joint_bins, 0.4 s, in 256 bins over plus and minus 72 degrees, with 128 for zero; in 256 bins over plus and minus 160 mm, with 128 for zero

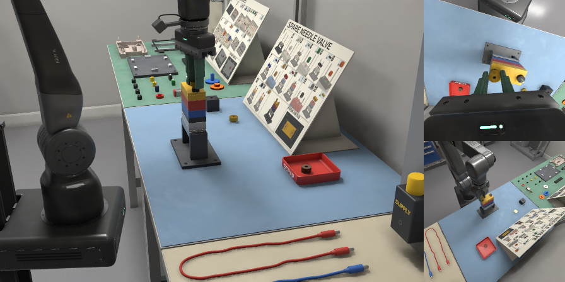R joints -23 1 94 0 85 -7, 371 65 207, 0 0 -100, -50 87 0, 26. Torso joints 380. Base. Camera 363 -1150 598, 3 91 -41, 100 -4 -1

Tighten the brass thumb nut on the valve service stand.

128 128 128 128 128 189 54 128 128 128 128
